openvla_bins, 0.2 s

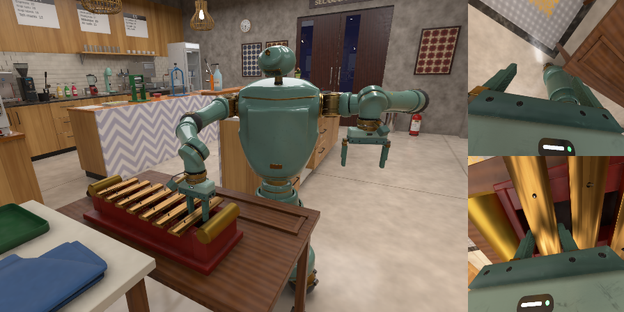R -114 188 825, 2 95 32, -86 -15 49, 46. L 434 24 870, 2 94 33, -98 -4 19, 110. Base. Camera 555, -3 -95 -32

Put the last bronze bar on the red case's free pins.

128 129 128 128 128 128 82 128 128 128 128 128 128 255 128 128 128
